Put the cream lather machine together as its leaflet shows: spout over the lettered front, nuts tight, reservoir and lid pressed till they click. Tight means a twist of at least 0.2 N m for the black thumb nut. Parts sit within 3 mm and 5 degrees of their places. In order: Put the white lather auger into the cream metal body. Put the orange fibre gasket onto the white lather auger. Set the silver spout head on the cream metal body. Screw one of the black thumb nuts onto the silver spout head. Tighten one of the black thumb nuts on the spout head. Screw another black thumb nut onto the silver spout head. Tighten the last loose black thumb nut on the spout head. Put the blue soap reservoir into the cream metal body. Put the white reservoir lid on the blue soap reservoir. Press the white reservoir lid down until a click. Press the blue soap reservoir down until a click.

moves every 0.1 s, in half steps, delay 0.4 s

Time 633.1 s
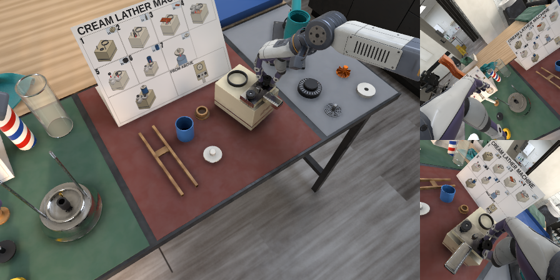C557 R538664404500600500419500558016t514530624i524562626m506561625r490542556l478542551e614600334 L420597298500600500554500416096t515512623i521394624m504394625r487393622l472396602e405595214

R498500499500538500500
R498500499500538500500t503514496i498490497m500495498
R498502499500538500500t504516496m500494498
R498502499500536500500t504517494i498489496m500493497
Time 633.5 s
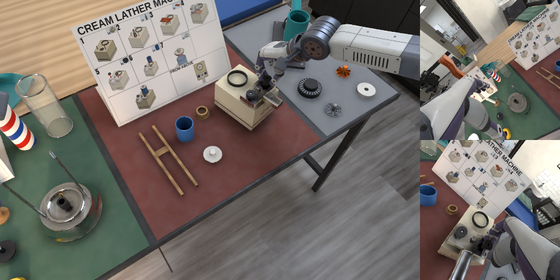C557 R538664404500600500437500578016t514531624i524562626m506562625r490542556l478542551e615595334 L420596298500600500554500416096t515512623i521394624m504394625r487393622l472396602e405595214

R498500499500536500500t505517495
R498500499498538499500
R496500498498538499500
R496502498500536500500
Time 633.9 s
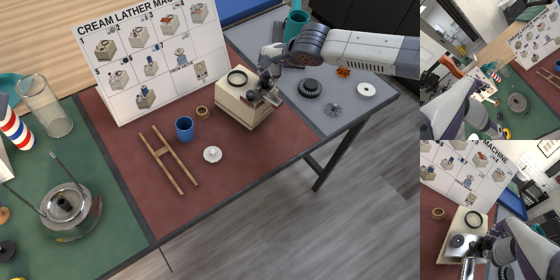C557 R538664404500600500462500592016t513531624i524562626m506561625r490542556l478542551e613593334 L420596298500600500554500416096t515512623i521394624m504394625r487393622l472396602e405595214

R498502499500538500500
R498500499500538500500
R498500499498538499500
R496502500498536499500
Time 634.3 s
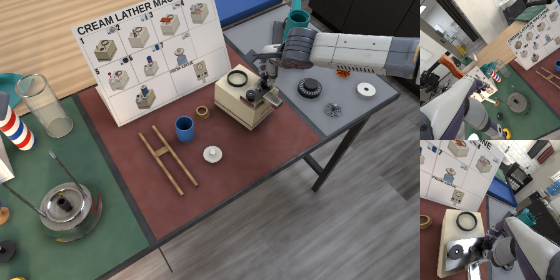C557 R538664404500600500488500599016t513531624i524562626m506561625r490542556l478542551e609592335 L420596298500600500554500416096t515512623i521394624m504394625r487393622l472396602e405595214

R496502498500536500500
R498500499500538500500
R497502501498538499500
R496502500498538499500
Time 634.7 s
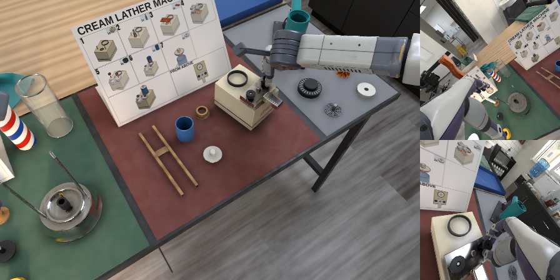C557 R538664404500600500516500599016t514531624i525562626m506561625r490542556l478542551e603592337 L420596298500600500554500416096t515512623i521394624m504394625r487393622l472396602e405595214

R496500500499538502500e460498505
R496500500499536502500
R496502500498536499500
R496502500498538499500t506517495m500494498
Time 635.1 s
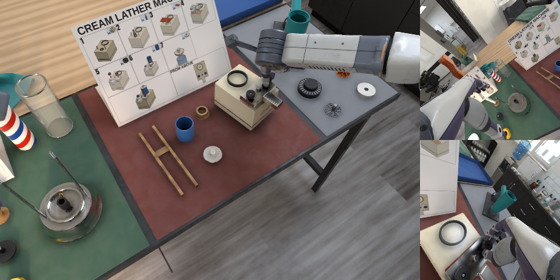C557 R538664404500600500540499592016t514531624i524561626m506561625r490542556l478542551e596592338 L420596298500600500554500416096t515512623i521394624m504394625r487393622l472396602e405595214

R496502500500538500500
R496502500499536502500
R497502501497536501500
R496502503497538501500
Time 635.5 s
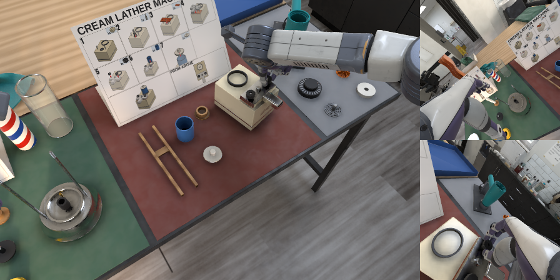C557 R538664404500600500566500575016t513531624i524562626m506561625r490542556l478542551e588592339 L420596298500600500554500416096t515512623i521394624m504394625r487393622l472396602e405595214

R495502502500538500500e454510498
R495502502500538500500
R496502503497536501500
R498502504497536501500t507518495i497489497
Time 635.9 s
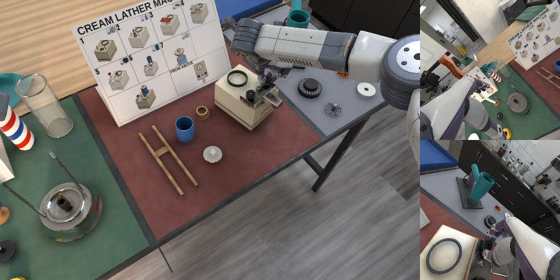C557 R538664404500600500584500554016t514531624i524562626m507561625r490542556l478542551e581595340 L420596298500600500554500416096t515512623i521394624m504394625r487393622l472396602e405595214

R496502503499532502500
R497502501500526500500
R499502502499516502500
R498502504499506502500
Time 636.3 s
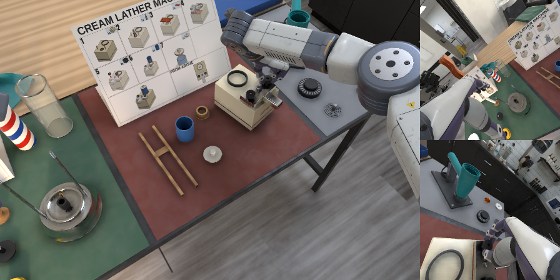C557 R538664404500600500596500529016t514531624i524562626m507561625r490542556l478542551e572598339 L420596297500600500554500416096t515512623i521394624m504394625r487393622l472396602e406595214

hold
hold
hold
Rt504513496i499491497m500495498
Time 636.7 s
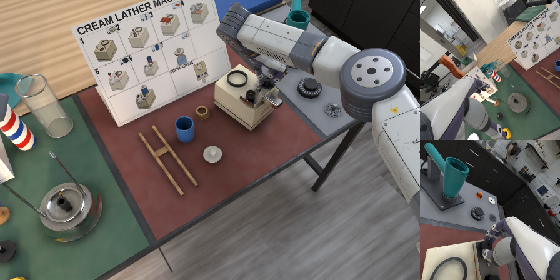C557 R538664404500600500599500513016t515531625i523562626m507561625r490542556l478542551e565601338 L420596298500600500554500416096t515512623i521394624m504394625r487393622l472396602e406595214

R498500504t501504499i500497499m500498499
Rt500499500i500501500m500501500
R498498504499498502500t500497500i499503500m500503500
R497496501499488502500t501495500i499505500m500505500
R498494499499478502500i500506499m500505499r500500503l500499504
R500492500500470500500t501498499i501503499m500504499r500499504l500499503
R501492498498466499500i501500500m500502500r500498507l501498506e537472502
R501494498498464499500t500501500i500499500m500500501r500499504l500500503
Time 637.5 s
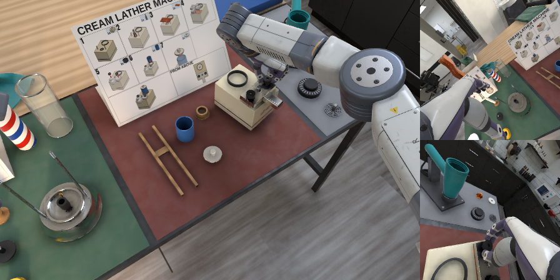C557 R538664404500600500599500514022t514528625i523565626m506564626r490542556l478542551e565601338 L420596298500600500554500416096t515512623i521394624m504394625r487393622l472396602e405595214

R499496497499462502500i500499500m500499500r500501503l500500503
R498500499499462502500r500500502l500500502
R500500500500464500500r500499503
R500500500500464500500
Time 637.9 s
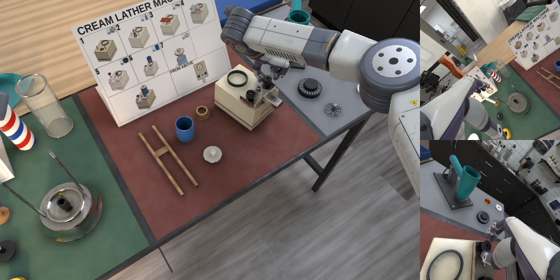C557 R538662404500600500593500537028t515525624i524568626m506569625r490541562l478540556e572597339 L420596298500600500554500416096t515512623i521394624m504394625r487393622l472396602e405595214

R500498500500464500500l501500501
R501500498500464500500
R501502498500464500500e538488494
R502500501499464502500l500499501
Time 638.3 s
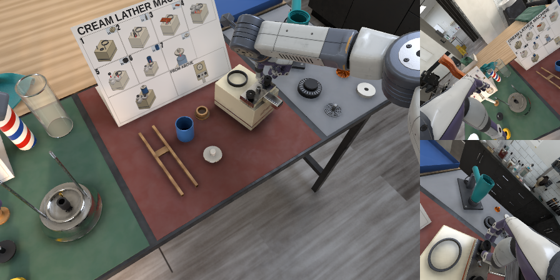C557 R538662404500600500579500561027t515526624i524568626m506568625r490540565l478540558e581593340 L420597298500600500554500416096t515512623i521394624m504394625r487393622l472396602e405595214

R502498501500464500500
R500500500502462501500
R500500500500462500500
R502500501499464502500
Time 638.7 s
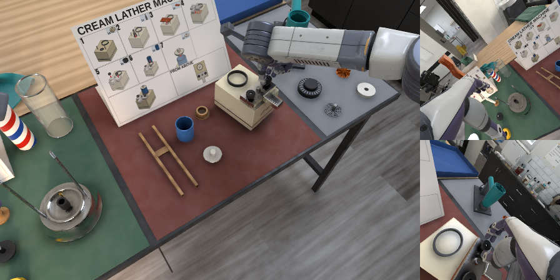C557 R538662404501600500562500578027t515526625i524568626m506568625r490540566l479540559e589591339 L420597298500600500554500416096t515512623i521394624m504394625r487393622l472396602e405595214

R500500500499464502500e535496492
R501500498500464500500
R501500498500464500500
R500500500500464500500
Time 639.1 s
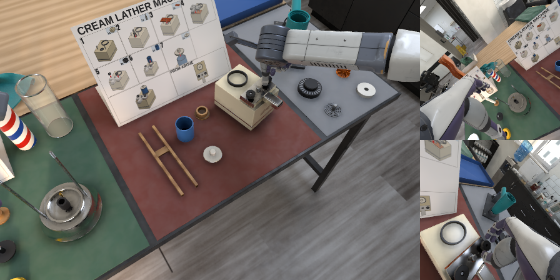C557 R538662404501600500535500594027t515526625i524568626m506568625r490540566l479539560e597591338 L420596298500600500554500416096t515512623i521394624m504394625r487393622l472396602e405595214

R499500502502462501500
R502500501501462503500
R502500501499464502500
R500500500500464500500e519500493
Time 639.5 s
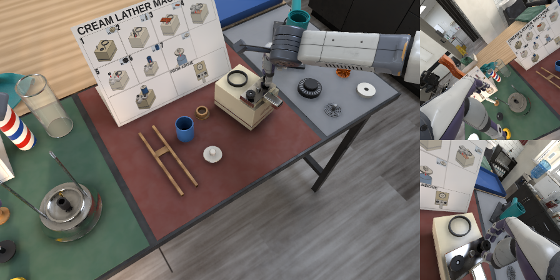C557 R538662404501600500511500599027t515526625i524568626m506568625r490540566l479539560e604591337 L420596298500600500554500416096t515512623i521394624m504394625r487393622l472396602e405595214

R502500501500464500500
R500498500500464500500
R500500500500464500500
R500502500500462500500
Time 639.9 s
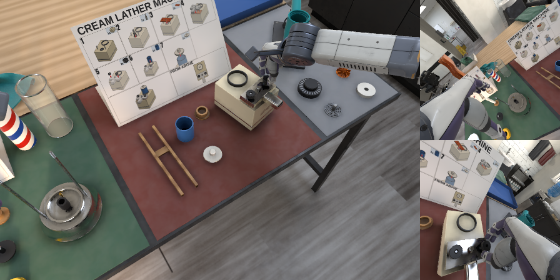C557 R538662404500600500480500598027t515526625i524568626m506568625r490540566l479539560e610592335 L420596298500600500554500416096t515512623i521394624m504394625r487393622l472396602e405595214

R502502501499464502500
R502500501499464502500
R502500501500462500500
R500500500500464500500
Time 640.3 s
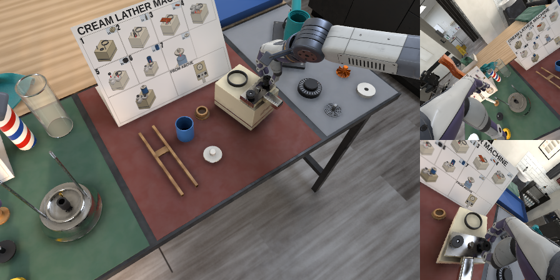C557 R538662404501600500453500588027t515526625i524568626m506568625r490540566l479539560e613593334 L420596298500600500554500416096t515512623i521394624m504394625r487393622l472396602e405595214

R500500500500464500500
R501500498500462500500e497510501
R501500498500462500500
R500500500500462500500
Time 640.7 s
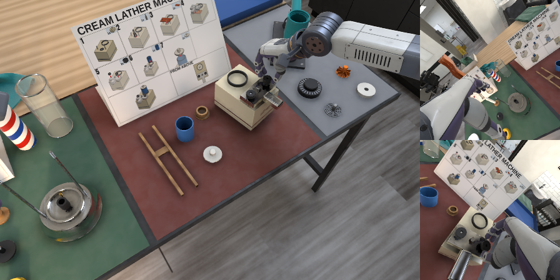C557 R538662404500600500431500572027t515526625i524568626m506568625r490540566l479539560e615596333 L420596298500600500554500416096t515512623i521394624m504394625r487393622l472396602e405595214

R499502502500464500500
R499502502500464500500
R501502503500462500500
R500500500500462500500
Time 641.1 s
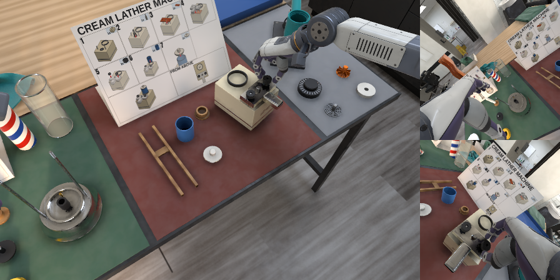C557 R538662404500600500414500550027t515526625i524568626m506568625r490540566l479539560e615599334 L420596298500600500554500416096t515512623i521394624m504394625r487393622l472396602e406596214

R500500500500464500500
R500504500500464500500
R500506500500464500500
R500508500500464500500e455506512
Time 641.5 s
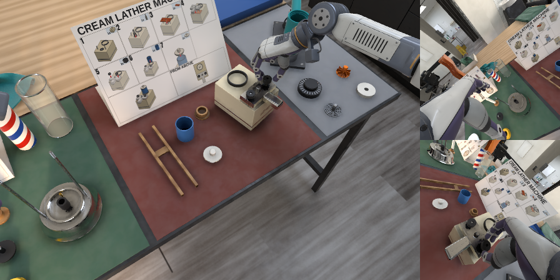C557 R538662404500600500404500528027t515526625i524568626m506568625r490540566l479539560e611604336 L420596298500600500554500416096t515512623i521394624m504394625r487393622l472396602e406595214

R502508501501464498500
R502506501501468498500
R500506500500474500500
R500502500500484500500
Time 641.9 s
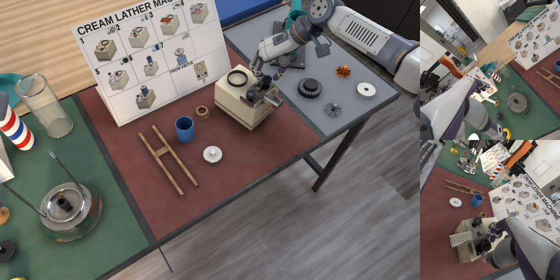C557 R538663404500600500400500498027t515526625i524568626m506568625r490540566l479539560e603607338 L420596298500600500554500416096t515512623i521394624m504394625r487393622l472396602e406595214

hold
hold
hold
Rt500505500i500494500m500496500
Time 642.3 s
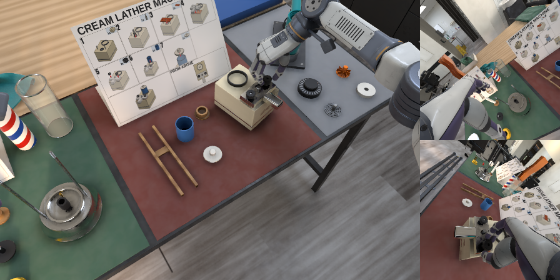C557 R539664404500600500403500477027t515526625i524568626m506568625r490540566l479539560e593608340 L420597298500600500554500416096t515512623i521394624m504394625r487393622l472396602e405595214

hold
Rt500505500i500494500m500496500
Rt500505500i500499499m500495500
Rt500504499i499496499m500499500
Rt501510497i499493498m500496498r500500498l500501498
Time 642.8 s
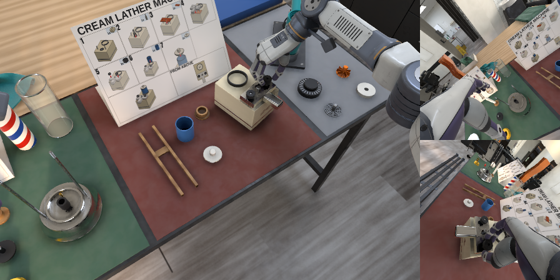C557 R539664404500600500403500475025t515527625i524566626m506567625r490540566l479539560e592608340 L420596298500600500554500416096t515512623i521394624m504394625r487393622l472396602e405595214

Rt501511496i499492498r500500497l501500497
Rm499495498l501501497
Rr500500497l501501497
Rr500500497
Rl500500498
Rr500500497l500500498
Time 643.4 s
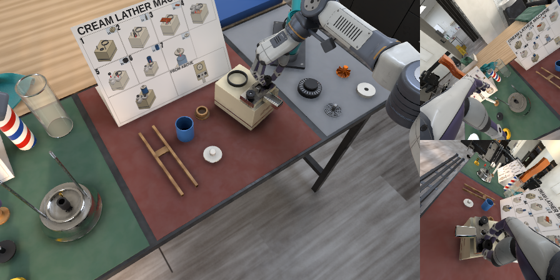C557 R539664404500600500403500475017t515531624i524563626m507564625r490540564l479539558e592608340 L420596298500600500554500416096t515512623i521394624m504394625r487393622l472396602e405595214

hold
R500500500500506500500r500501497l500501498
R500500500500516500500
R500500500500526500500
R499500502500534500500r500501499l500501498
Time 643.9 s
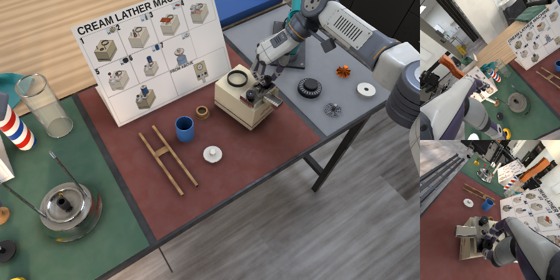C557 R539664404500600500403500475017t515532624i525563626m506564625r490540560l479540554e592608340 L420596298500600500554500416096t515512623i521394624m504394625r487393622l472396602e405595214

R499500502500536500500
R499500502500536500500e543486489
R499500502500536500500t502511497i498493498r500501499
R500500500500538500500
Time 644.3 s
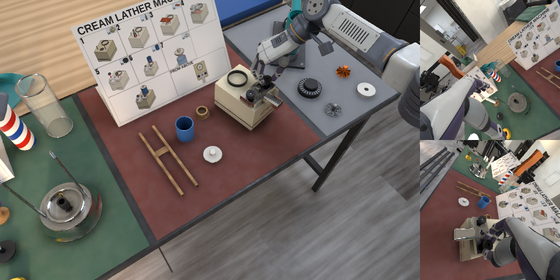C557 R538664404500600500401500489017t514531624i525562626m506563625r490541557l478541552e597608339 L420596298500600500554500416096t515512623i521394624m504394625r487393622l472396602e405595214

R500500500502538501500t502513497i498492498m501496498r500501499
R500500500502536501500
R500500500500536500500t502513496
R500500500500536500500m500495498e517476493
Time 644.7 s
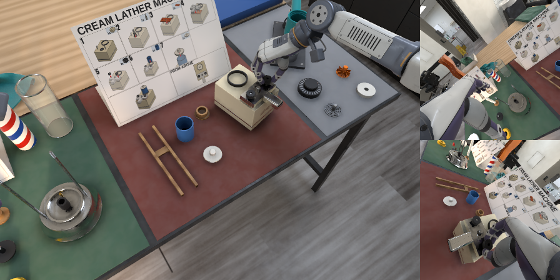C557 R538664404501600500401501516017t515531624i524562626m506563625r490542556l478542551e606606337 L420596298500600500554500416096t515512623i521394624m504394625r487393622l472396602e405595214

R500500500500536500500
R500500500500538500500
R500502500500538500500
R498500499500538500500
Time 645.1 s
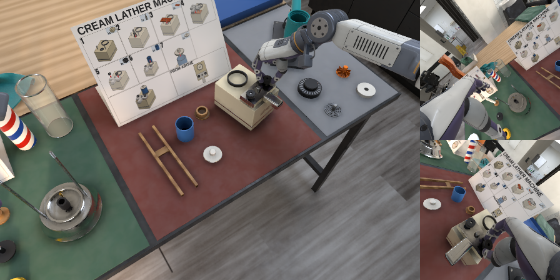C557 R538664404500600500410500543016t515531624i524563626m507563625r490543556l478542551e613603335 L420596298500600500554500416096t515512623i521394624m504394625r487393622l472396602e405595214

R498500499500536500500
R498502499500536500500e494476499
R500502500500538500500
R499502502498538499500t502514496i498491497
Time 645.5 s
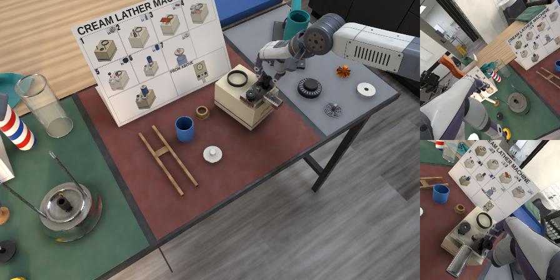C557 R538664404500600500425500566016t515531624i524563626m507563625r490543556l478542551e615598334 L420596298500600500554500416096t515512623i521394624m504394625r487393622l472396602e405595214

R499502502498538499500t502512496i498492497
R500502500500536500500t502513496e491502505
R500500500500538500500t502514496i498492497
R500500500500538500500
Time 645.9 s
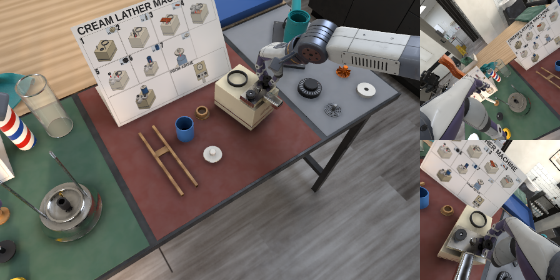C557 R538664404500600500446500584016t515531624i524562626m506563625r490543556l478542551e614594334 L420596298500600500554500416096t515512623i521394624m504394625r487393622l472396602e405595214

R500500500500536500500
R500500500500536500500
R500500500500538500500
R499498502500538500500
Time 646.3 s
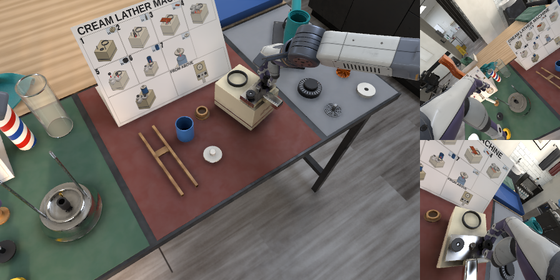C557 R538664404500600500472500596016t515531624i524562625m506563625r490543556l478542551e612593334 L420596298500600500554500416096t515512623i521394624m504394625r487393622l472396602e405595214

R499498502500536500500
R500498500500536500500t502511497i499493498m500496499
R500498500500536500500t502510497m500497499
R500498500500538500500e461492508
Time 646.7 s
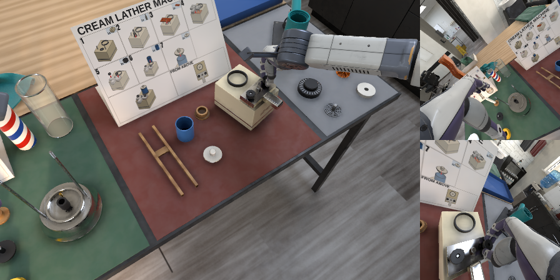C557 R538664404500600500499500600016t515531624i524562625m506563625r490543556l478542551e607593336 L420597298500600500554500416096t515512623i521394624m504394625r487393622l472396602e405595214

R498498499500538500500
R498498499499536497500
R498500499498536499500
R500500500500536500500
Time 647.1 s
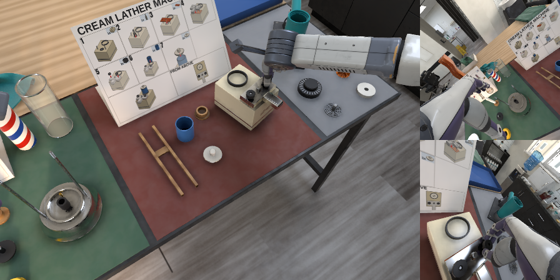C557 R538664404500600500523500597017t515531624i524562625m507563625r490543556l478542551e601593337 L420596298500600500554500416096t515512623i521394624m504394625r487393622l472396602e405595214

R500500500500536500500
R500500500500536500500
R500500500500536500500
R500500500500538500500e456504504
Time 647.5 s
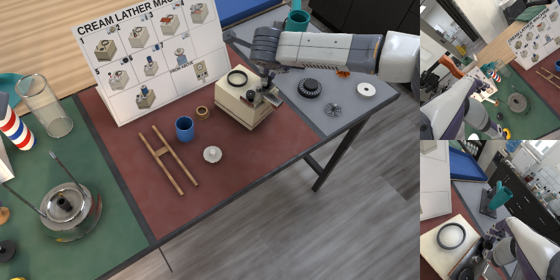C557 R538664404500600500552500585017t514531624i525562625m507563625r490543556l478542551e593592339 L420596298500600500554500416096t515512623i521394624m504394625r487393622l472396602e405595214

R498500499498538499500
R497500501498536499500
R499500502500536500500
R500500500501536498500t503511497i498493498m500495498
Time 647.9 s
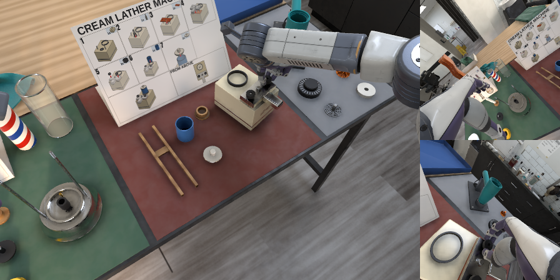C557 R538664404499600500573500568017t515531624i525562625m507563625r490543556l478542551e586594340 L420596298500600500554500416096t515512623i521394624m504394625r487393622l472396602e405595214

R500500500501536498500t504512497i498492498
R500502500500538500500
R500500500500534500500
R499500502500530500500
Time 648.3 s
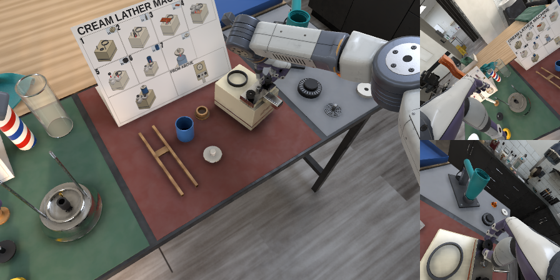C557 R538664404499600500589501545017t514531624i525562625m506564625r490543556l478542551e577596340 L420596298500600500554500416096t515512623i521394624m504394625r487393622l472396602e405595214

R499500502500520500500
R500500500500510500500t502513496m500494498
Rt502514496i498491497
hold
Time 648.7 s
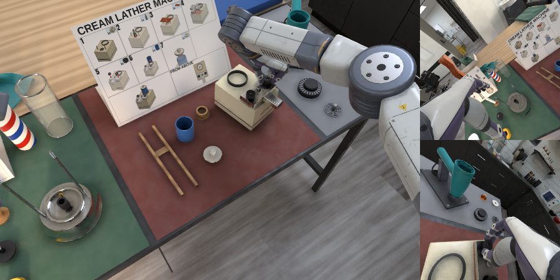C557 R538664404500600500597500523016t516531624i524562626m507563625r490543556l478542551e569600339 L420596298500600500554500416096t515512623i521394624m504394625r487393622l472396602e405595214

hold
Rt501507498i499495499m500497499
R499498502t501500500i500501500m500501500
Rt500498500i500502500m500502500
R500498500500498500500t500496500i500504500m500504500
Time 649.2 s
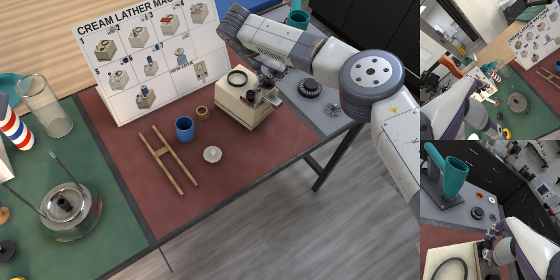C557 R538664404500600500599500513016t515531624i524562626m507563625r490543556l478542551e565602338 L420596298500600500554500416096t515512623i521394624m504394625r487393622l472396602e405595214

R500496500500488500500
R500494500500478500500t500498500
R501492498500470500500e536472504
R501490498500466500500i500501500m500499500r500500503l500499503
R500492500500464500500r500499504
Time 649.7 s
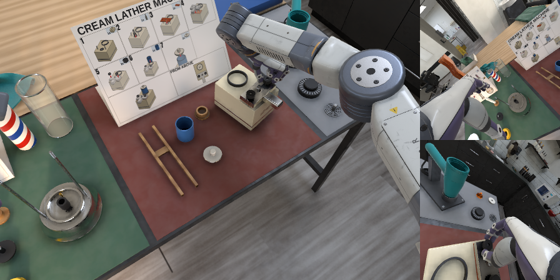C557 R538664404500600500599500515023t515528624i524566626m507566625r490543556l478542551e565601338 L420597298500600500554500416096t515512623i521394624m504394625r487393622l472396602e405595214

R500498500500464500500t500499500r500498507l501498506
R500500500500464500500i499500499m500501500l500499503
R502500501500462500500m500501500r500500504
R502500501499462502500r500500502l500500502
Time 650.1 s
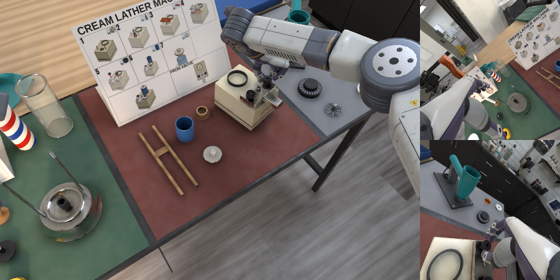C557 R538662404500600500593500537025t515527624i524567626m507567625r490542557l478541552e572596339 L420596298500600500554500416096t515512623i521394624m504394625r487393622l472396602e405595214

R500500500499464502500r500500502
R498500499500464500500e535488497
R501500498500464500500r500500502l500500502
R501500498500464500500l501499502
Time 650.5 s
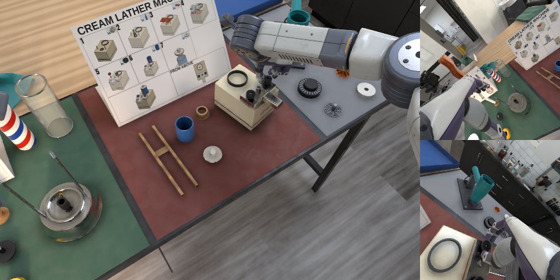C557 R538662404500600500579500561026t515526624i524567625m507567625r490541564l478540556e581594340 L420596298500600500554500416096t515512623i521394624m504394625r487393622l472396602e405595214

R502500501500464500500
R500500500500464500500
R500500500501464503500
R502500501501462503500e537494493
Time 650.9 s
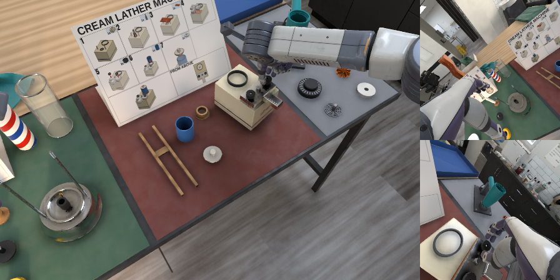C557 R538662404500600500562500579026t515526624i524567625m507568625r490541565l478540558e589592339 L420596298500600500554500416096t515512623i521394624m504394625r487393622l472396602e405595214

R502500501500462500500
R501500498500464500500
R500500500500464500500
R500500500500464500500
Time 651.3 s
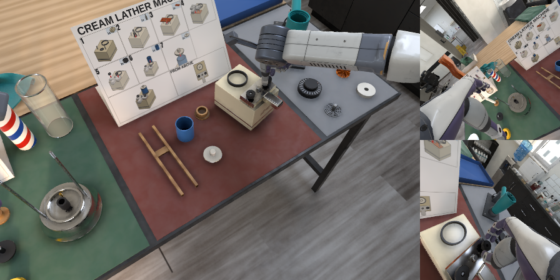C557 R538662404500600500535500594026t515526624i524567625m507568625r490541567l479539560e597592338 L420597298500600500554500416096t515512623i521394624m504394625r487393622l472396602e405595214

R500500500500464500500
R500500500499464502500
R502500501499462502500
R502500501500464500500e521500492
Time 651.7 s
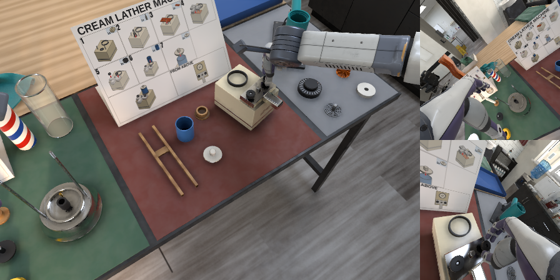C557 R538662404501600500507500600026t515526624i524567625m507568625r490541567l479539560e604591337 L420596298500600500554500416096t515512623i521394624m504394625r487393622l472396602e405595214

R502500501502464501500
R500500500500464500500
R501500498500464500500
R500500500499462502500
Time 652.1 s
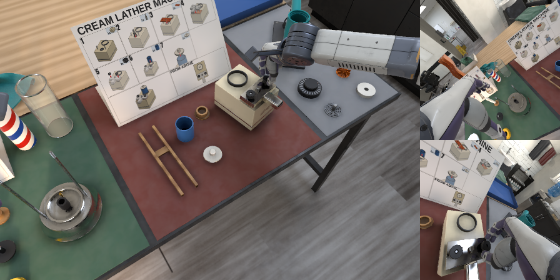C557 R538662404500600500480500598026t515526624i524567625m507568625r490541567l479539560e610593335 L420596298500600500554500416096t515512623i521394624m504394625r487393622l472396602e405595214

R500500500499462502500
R502500501500464500500
R500500500500464500500
R500500500500462500500
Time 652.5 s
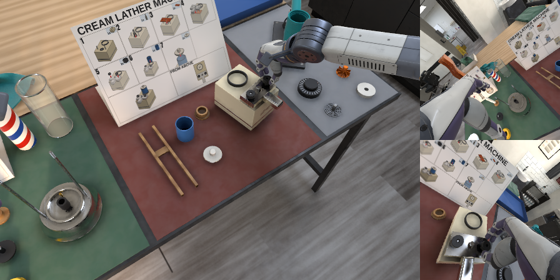C557 R538662404501600500457500590026t515526624i524567625m507568625r490541567l479539560e613594334 L420596298500600500554500416096t515512623i521394624m504394625r487393622l472396602e405595214

R502500501500462500500e496510503
R502500501500462500500
R499498502500464500500
R500502500500464500500
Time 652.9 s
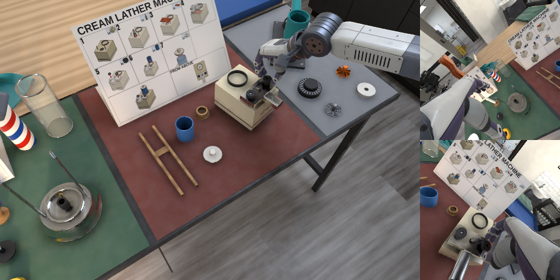C557 R538662404500600500434500575026t515526624i524567625m507568625r490541567l479539560e615597333 L420596298500600500554500416096t515512623i521394624m504394625r487393622l472396602e405595214

R500502500500462500500
R500500500500462500500
R500500500500464500500
R500500500500464500500
